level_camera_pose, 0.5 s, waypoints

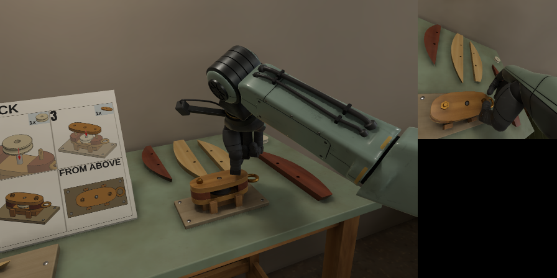R 51 295 564, 0 100 0, 27 0 96, 9, tips 23 37 129, 23 76 131, 8 52 90, -13 48 80. Base. Camera 378, -2 36 93, 100 6 0
R513574391500600500527500596009t500500500i500500500m500500500r500500500 B500500500

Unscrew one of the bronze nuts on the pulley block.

R513578391500600500526500597007t500502500i500499499
